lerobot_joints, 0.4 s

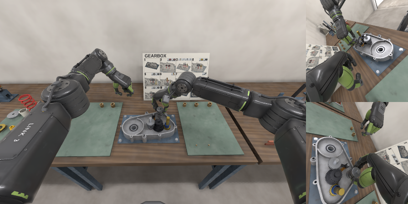R joints 81 30 -85 90 77 -56 10, 542 -38 98, -3 -2 -100, 64 77 -4, 26, tips 16 25 124, 24 67 126, 7 66 125, -10 42 56, -22 41 51. L joints 88 7 -86 8 122 -96 -100, 616 152 126, 0 0 -100, 22 97 0, 13, tips 18 -27 106, 17 -67 108, 7 -44 74, -10 -40 66, -22 -39 60. Torso joints 353. Base. Head 0 43. Camera 108 0 558, 73 0 -69, 0 -100 0
{"right_j1.pos": 80.7, "right_j2.pos": 30.5, "right_j3.pos": -84.6, "right_j4.pos": 89.7, "right_j5.pos": 76.6, "right_j6.pos": -56.0, "right_j7.pos": 10.2, "right_grip.pos": 27, "right_thumb_x.pos": 15.7, "right_thumb_y.pos": 25.0, "right_thumb_z.pos": 124.4, "right_index_x.pos": 24.0, "right_index_y.pos": 66.6, "right_index_z.pos": 125.6, "right_middle_x.pos": 6.7, "right_middle_y.pos": 65.8, "right_middle_z.pos": 125.2, "right_ring_x.pos": -10.4, "right_ring_y.pos": 42.4, "right_ring_z.pos": 56.1, "right_little_x.pos": -21.6, "right_little_y.pos": 41.5, "right_little_z.pos": 51.3, "left_j1.pos": 87.9, "left_j2.pos": 6.7, "left_j3.pos": -86.0, "left_j4.pos": 7.8, "left_j5.pos": 122.3, "left_j6.pos": -95.8, "left_j7.pos": -100.5, "left_grip.pos": 14, "left_thumb_x.pos": 17.6, "left_thumb_y.pos": -27.2, "left_thumb_z.pos": 106.1, "left_index_x.pos": 17.3, "left_index_y.pos": -66.7, "left_index_z.pos": 107.7, "left_middle_x.pos": 6.6, "left_middle_y.pos": -43.6, "left_middle_z.pos": 73.8, "left_ring_x.pos": -9.6, "left_ring_y.pos": -40.4, "left_ring_z.pos": 65.6, "left_little_x.pos": -21.6, "left_little_y.pos": -39.1, "left_little_z.pos": 59.5, "t1.pos": 352.8, "forward.pos": 0.0, "left.pos": 0.0, "turn_left.pos": 0.0, "pan.pos": 0.0, "tilt.pos": 43.0}

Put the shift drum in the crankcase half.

{"right_j1.pos": 80.7, "right_j2.pos": 30.5, "right_j3.pos": -85.2, "right_j4.pos": 89.5, "right_j5.pos": 76.6, "right_j6.pos": -55.4, "right_j7.pos": 10.2, "right_grip.pos": 12, "right_thumb_x.pos": 18.8, "right_thumb_y.pos": 47.0, "right_thumb_z.pos": 118.3, "right_index_x.pos": 21.6, "right_index_y.pos": 51.6, "right_index_z.pos": 120.7, "right_middle_x.pos": 6.5, "right_middle_y.pos": 58.7, "right_middle_z.pos": 122.7, "right_ring_x.pos": -10.7, "right_ring_y.pos": 42.7, "right_ring_z.pos": 55.7, "right_little_x.pos": -20.9, "right_little_y.pos": 41.4, "right_little_z.pos": 51.3, "left_j1.pos": 88.0, "left_j2.pos": 6.8, "left_j3.pos": -86.0, "left_j4.pos": 8.1, "left_j5.pos": 122.3, "left_j6.pos": -95.7, "left_j7.pos": -100.3, "left_grip.pos": 14, "left_thumb_x.pos": 17.1, "left_thumb_y.pos": -26.8, "left_thumb_z.pos": 106.5, "left_index_x.pos": 17.6, "left_index_y.pos": -67.0, "left_index_z.pos": 107.1, "left_middle_x.pos": 6.6, "left_middle_y.pos": -43.7, "left_middle_z.pos": 73.4, "left_ring_x.pos": -9.7, "left_ring_y.pos": -40.4, "left_ring_z.pos": 65.4, "left_little_x.pos": -21.5, "left_little_y.pos": -39.1, "left_little_z.pos": 59.3, "t1.pos": 352.4, "forward.pos": -0.2, "left.pos": -0.2, "turn_left.pos": 0.0, "pan.pos": 0.1, "tilt.pos": 43.0}
